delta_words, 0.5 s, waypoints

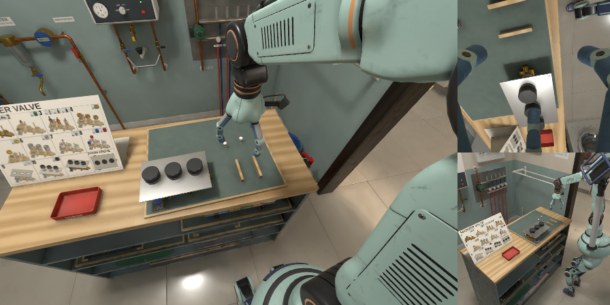R 43 396 367, 1 100 -1, -47 0 -88, 108, tips 0 -64 147, 53 31 148, -53 30 148. Base. Head -17 52. Camera 669, 0 78 62, 100 0 0

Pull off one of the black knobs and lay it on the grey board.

R left 119 down 91 away 8 ccw 38 tipleft 1 close 27t500515499i488493498m512493498 B500500500
